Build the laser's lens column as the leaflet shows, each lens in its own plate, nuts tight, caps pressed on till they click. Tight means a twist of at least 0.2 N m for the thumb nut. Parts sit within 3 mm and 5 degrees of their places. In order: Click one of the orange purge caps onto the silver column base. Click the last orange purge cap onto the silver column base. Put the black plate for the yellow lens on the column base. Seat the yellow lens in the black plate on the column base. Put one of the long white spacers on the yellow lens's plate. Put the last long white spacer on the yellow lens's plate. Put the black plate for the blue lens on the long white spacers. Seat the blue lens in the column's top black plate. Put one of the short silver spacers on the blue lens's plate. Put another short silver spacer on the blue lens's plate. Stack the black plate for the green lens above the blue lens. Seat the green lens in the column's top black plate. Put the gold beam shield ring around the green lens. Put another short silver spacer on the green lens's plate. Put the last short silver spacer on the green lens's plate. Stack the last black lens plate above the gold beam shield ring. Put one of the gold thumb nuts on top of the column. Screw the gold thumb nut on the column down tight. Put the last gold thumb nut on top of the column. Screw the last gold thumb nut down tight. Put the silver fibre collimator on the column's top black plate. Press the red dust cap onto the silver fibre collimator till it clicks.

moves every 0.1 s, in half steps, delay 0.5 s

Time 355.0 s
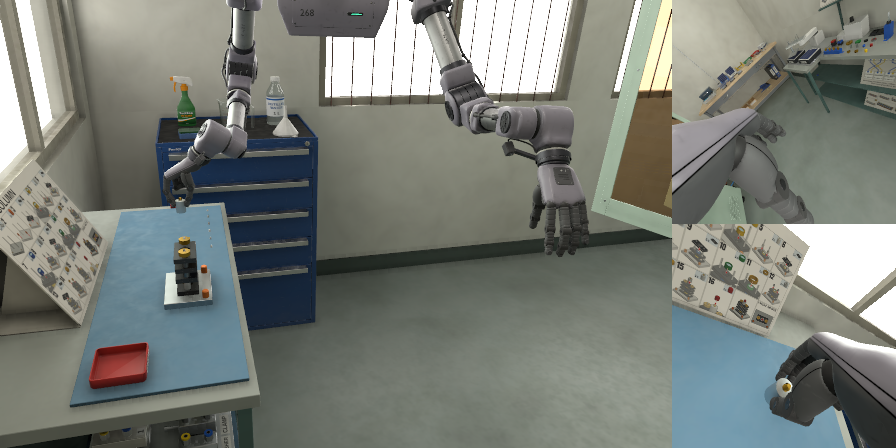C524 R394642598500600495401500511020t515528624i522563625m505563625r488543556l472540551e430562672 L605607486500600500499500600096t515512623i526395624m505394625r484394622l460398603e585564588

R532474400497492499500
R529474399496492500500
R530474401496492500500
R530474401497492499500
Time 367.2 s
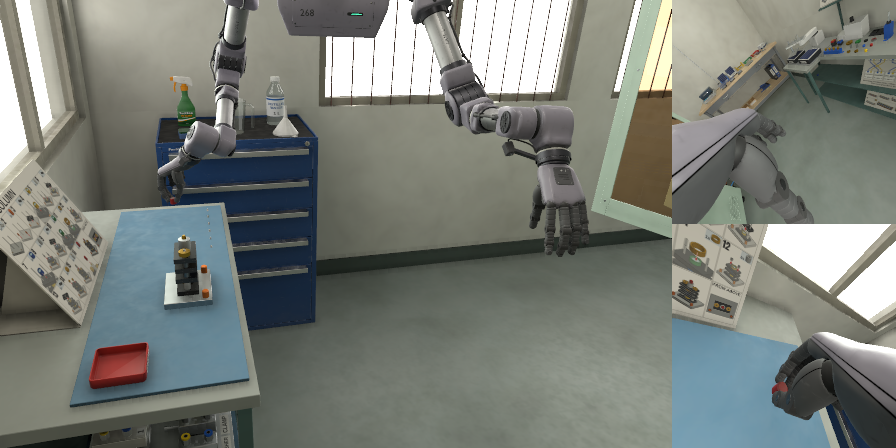C524 R386643609500600501406499533009t515536624i522561625m505560625r488543556l472540551e420558675 L605607486500600500499500600096t515512623i526395624m505394625r484394622l460398603e585564588

R540470397
R538470398500504500500
R537468397
R537468394500504500500
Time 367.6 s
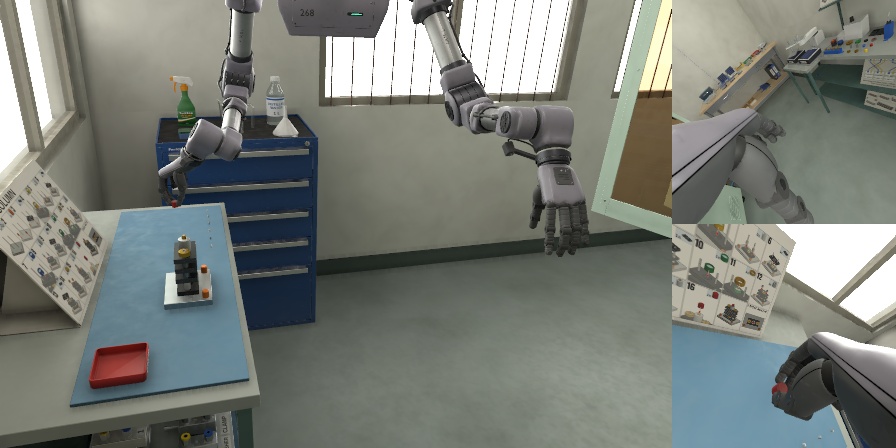C524 R394636587500600501407499535010t515535624i522561625m505559625r488543556l472540551e430570659 L605607486500600500499500600096t515512623i526395624m505394625r484394622l460398603e585564588

R538468396
R539468393500504500500
R538468396
R537472397500504500500
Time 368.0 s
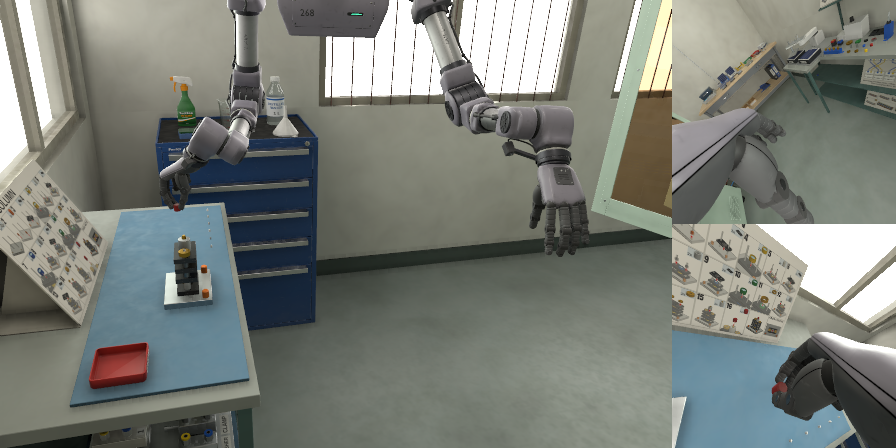C524 R402629565500600501407499538010t515535624i522561625m505560625r488543556l472540551e439577638 L605607486500600500499500600096t515512623i526395624m505394625r484394622l460398603e585564588

R532498412500504500500t502516495i499491497
R526522429t502517494m500491496
R514532463499502498500t502519493i499490496m500490495
R504528488t502521492i499489496m500489495
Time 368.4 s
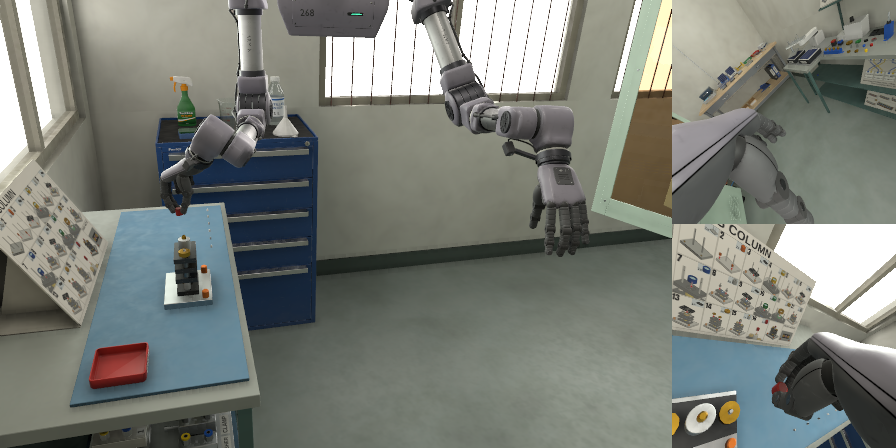C524 R409624545500600501408499540010t515535624i522561625m505560625r488543556l472540551e447578615 L605607486500600500499500600096t515512623i526395624m505394625r484394622l460398603e585564588

R498518501
Rt502514496i499492498m500492497
hold
R500500500t502514495
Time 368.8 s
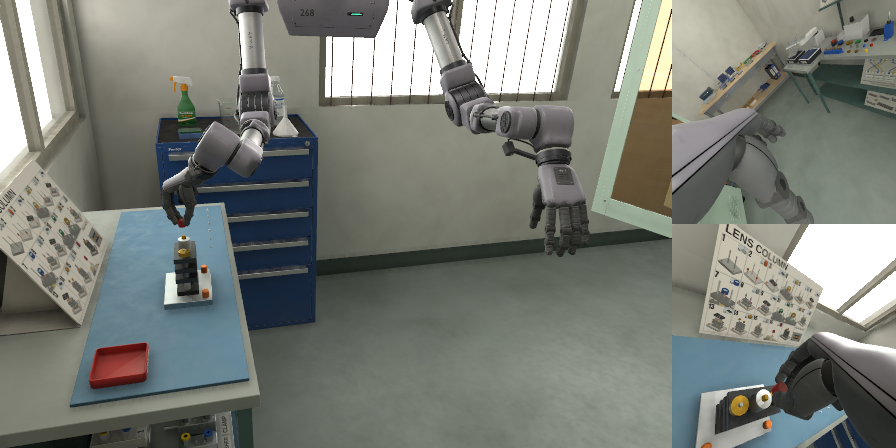C524 R415627530500600502409499542010t515535624i522560625m505559625r488543556l472540551e450575599 L605607486500600500499500600096t515512623i526395624m505394625r484394622l460398603e585564588

hold
hold
R500502500498500501500t502521492i499489496m500489495
R501504502497500502500t502523491i499488495m500489494
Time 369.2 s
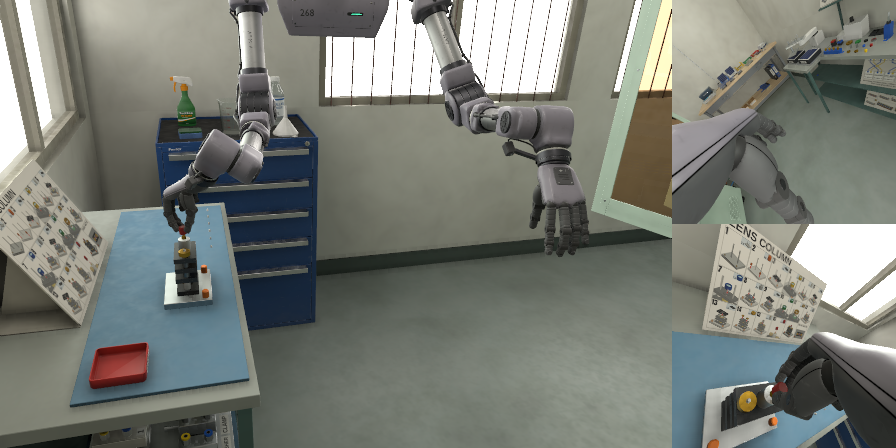C524 R415628530500600501409500542010t515535624i522560625m505559625r488543556l472540551e450575599 L605607486500600500499500600096t515512623i526395624m505394625r484394622l460398603e585564588

R501506502495500503500
R501510502
R500512500
R500512500
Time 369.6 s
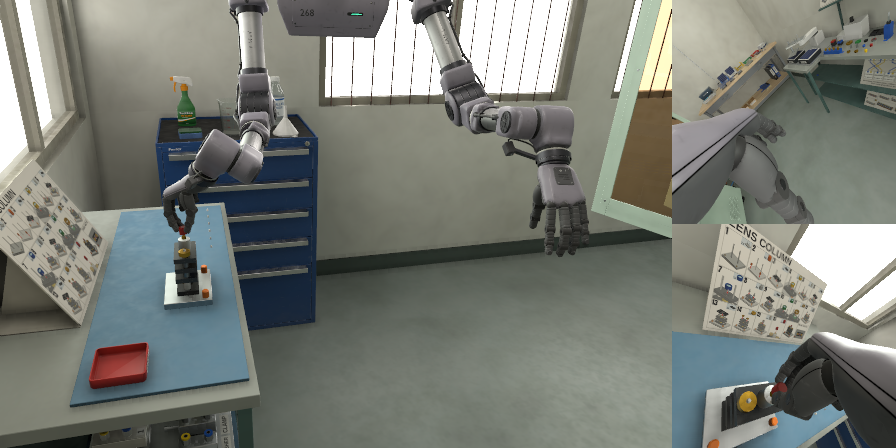C524 R415628530500600501409500542010t515535624i522560625m505559625r488543556l472540551e450575600 L605607486500600500499500600096t515512623i526395624m505394625r484394622l460398603e585564588

R499510498
R500512500
R500512500
R501514502t504527489i499487496m500488495
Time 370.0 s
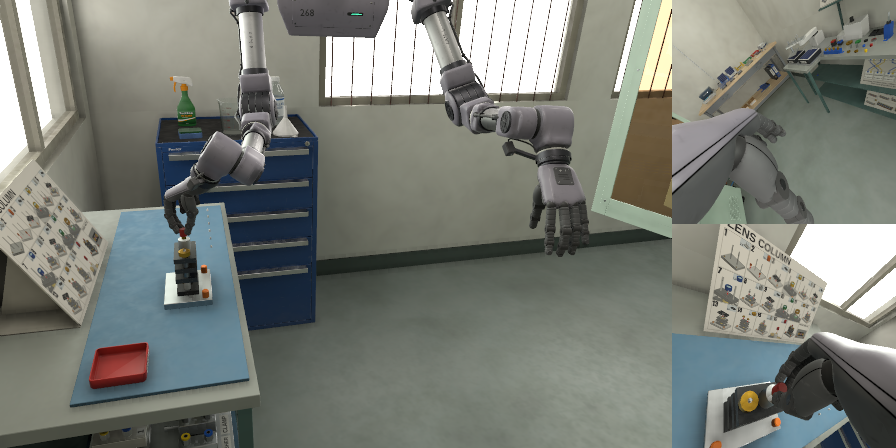C524 R415631530499600499409499542009t515535624i522560625m505559625r488543556l472540551e451575601 L605607486500600500499500600096t515512623i526395624m505394625r484394622l460398603e585564588

Rt504530487i499486495m500486494
R500500500t505533484i499484494m500485493
hold
R500502500m500484492
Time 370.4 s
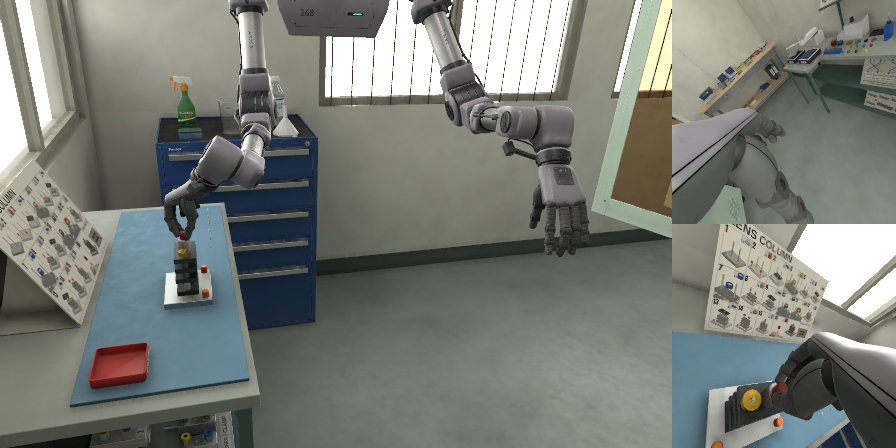C524 R415632530498600498409499542009t514535624i522559624m505559624r488543556l472540551e450575600 L605607486500600500499500600096t515512623i526395624m505394625r484394622l460398603e585564588

hold
hold
hold
Rt503523491i499488496m500489495
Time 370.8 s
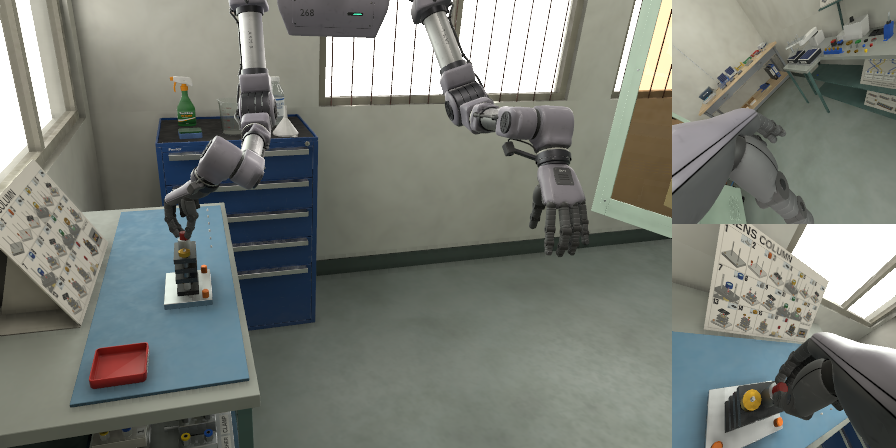C524 R415632530498600499409499542009t514536624i522560625m505559625r488543556l472540551e450575600 L605607486500600500499500600096t515512623i526395624m505394625r484394622l460398603e585564588

Rt501507498i500497499m500496499
Rt500499500i500501500m500501500
hold
Ri500501500m500501500
Rt500500499i500501500m500501500
Rt500498500i500503500m500503500
Rt500492500i501508500m500508500r500499503l500499503
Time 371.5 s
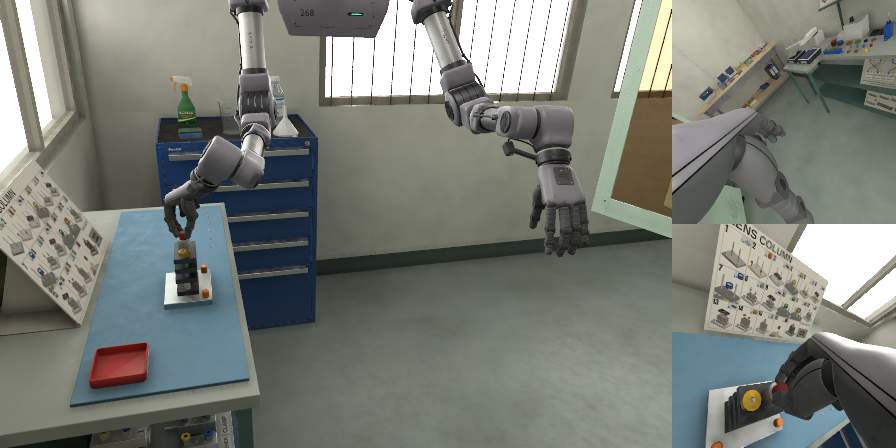C524 R415632530498600499409499542011t514534624i522561625m505560625r488543556l472540551e450575600 L605607486500600500499500600096t515512623i526395624m505394625r484394622l460398603e585564588

Rt501488500i501510500m500512500r500499505l501498505
R500500500t501491500i501507500m500508500r500499505l501498506
Rt500496500i500502500m500503500r500499506l500499505
Rm500499500r500499505l500499504
R500492500t500501500r500499504
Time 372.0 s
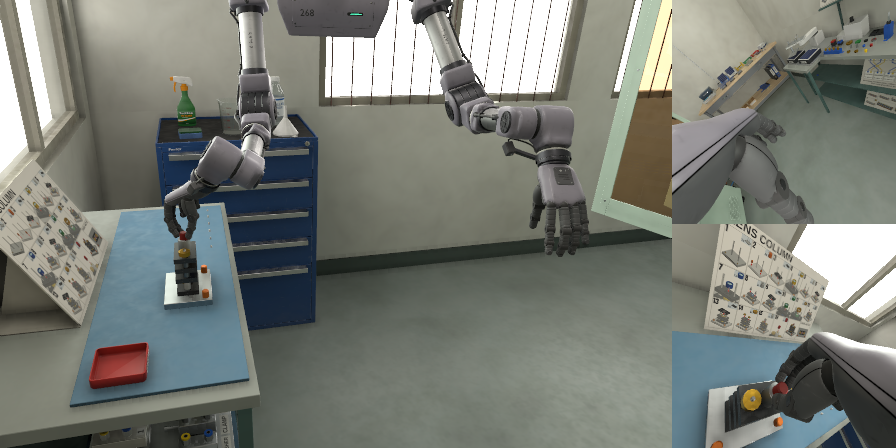C524 R415632530499600499409499542016t514532624i522563625m505562625r488543556l472540551e450575600 L605607486500600500499500600096t515512623i526395624m505394625r484394622l460398603e585564588

R500466500
R501440506
R510434531
R517448558
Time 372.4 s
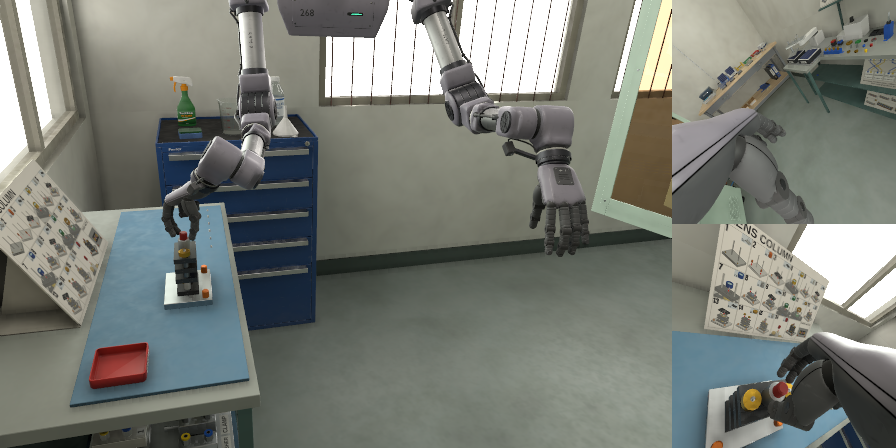C524 R415632530499600498409499542034t515523624i523571625m505571625r489541564l473538558e450575600 L605607486500600500499500600096t515512623i526395624m505394625r484394622l460398603e585564588

R519468568
R517482560
R511494536
hold
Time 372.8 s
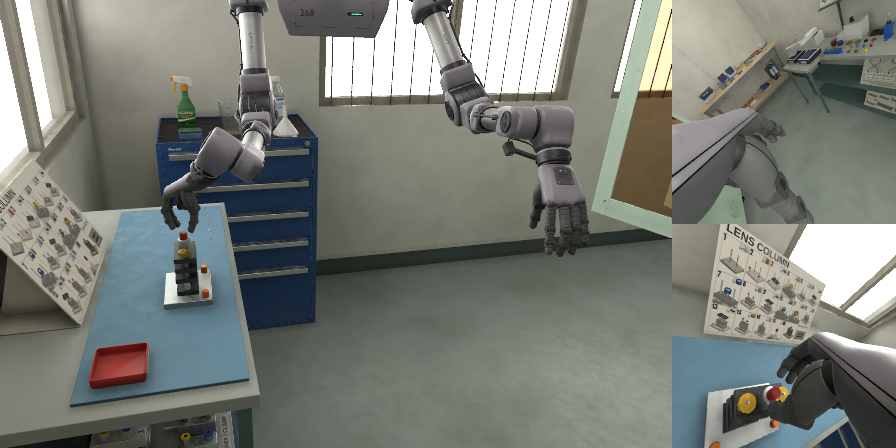C524 R415623531498600498409499542032t515523624i523571625m505571625r489540565l473537559e452576604 L605607486500600500499500600096t515512623i526395624m505394625r484394622l460398603e585564588

hold
hold
hold
hold
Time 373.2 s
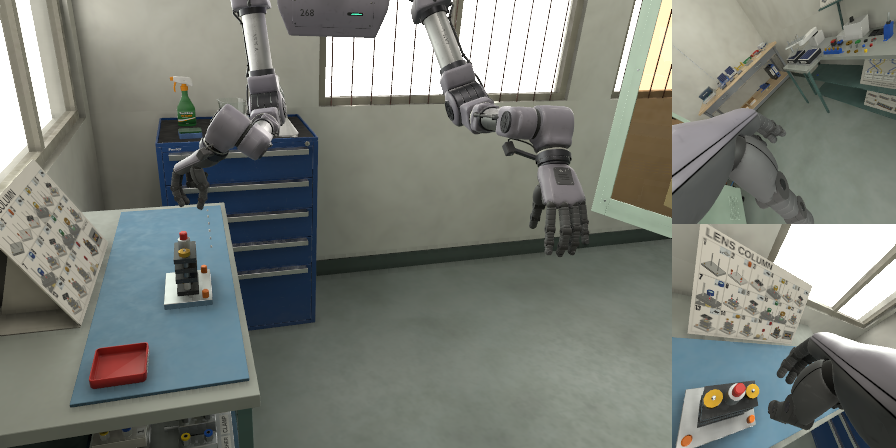C524 R419617544499600498409500542032t515523624i523571625m505571625r489540565l473537559e456577614 L605607486500600500499500600096t515512623i526395624m505394625r484394622l460398603e585564588

hold
hold
hold
hold
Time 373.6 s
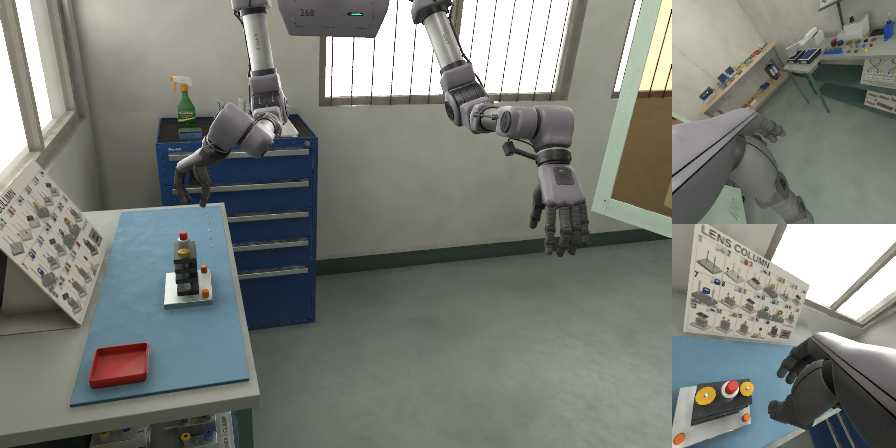C524 R419617544499600498409499542032t515523624i523571625m505571625r489540565l473537559e457577614 L605607486500600500499500600096t515512623i526395624m505394625r484394622l460398603e585564588

hold
hold
hold
hold
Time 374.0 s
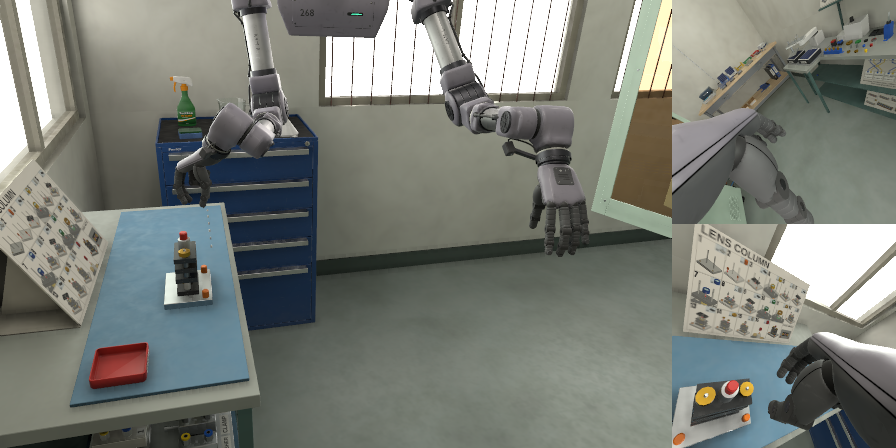C524 R419617544499600498409499542032t515523624i523571625m505571625r489540565l473537559e456577614 L605607486500600500499500600096t515512623i526395624m505394625r484394622l460398603e585564588

hold
hold
hold
hold
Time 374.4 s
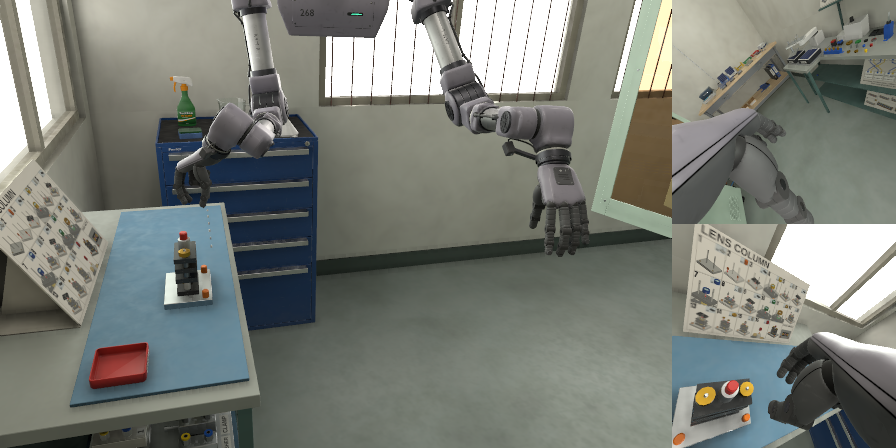C524 R419617544499600498409499542032t515523624i523571625m505571625r489540565l473537559e456577614 L605607486500600500499500600096t515512623i526395624m505394625r484394622l460398603e585564588

done
